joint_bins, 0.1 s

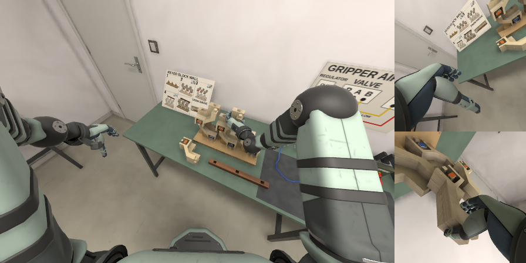R joints 124 2 -7 107 -43 60 -122, 639 -187 267, 91 -39 -16, 40 92 -1, 53, tips 13 6 105, 18 72 106, 4 72 106, -10 72 102. L joints 159 -10 -49 131 -44 -4 -22, 420 334 329, 0 0 -100, -100 0 0, 79, tips 13 7 104, 17 -85 105, 3 -85 106, -11 -86 102. Torso joints 795. Base. Camera 134 2 726, 66 2 -75, 2 -100 0

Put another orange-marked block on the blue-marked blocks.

127 128 128 127 128 128 128 123 128 128 128 128 128 128 127 128 127 127 129 128 128 128 128 128 128 128 128 251 128 128 128 128 128 128 128 128 128 128 128 128 128 128 128 128
